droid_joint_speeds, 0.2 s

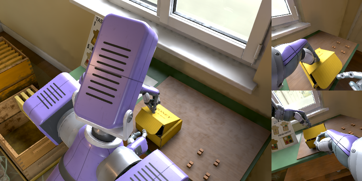R joints 24 15 -71 137 -39 -75 104, 286 120 103, 25 74 -62, 95 -32 0, 0, tips 33 78 94, 27 108 122, 5 40 64, -10 37 59. L joints 42 50 -14 127 69 -71 30, 430 138 148, -16 -44 -88, -94 35 -1, 0, tips 8 -50 122, 18 -46 124, 6 -43 74, -10 -40 66. Torso joints 412. Base. Camera -141 -379 1071, 47 51 -72, 74 -67 0

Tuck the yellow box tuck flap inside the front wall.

[0.07, -0.05, 0.04, 0.04, 0.09, -0.09, -0.07, 1.00, 0.000, 0.000, 0.000, 0.000, 0.000, 0.000, 0.000, 0.000, 0.000, 0.000, 0.000, 0.000, 0.00, 0.00, 0.00, -0.01, 0.00, 0.00, -0.01, 1.00, 0.000, 0.000, 0.000, 0.000, 0.000, 0.000, 0.000, 0.000, 0.000, 0.000, 0.000, 0.000, 0.002, 0.000, 0.000, 0.00]
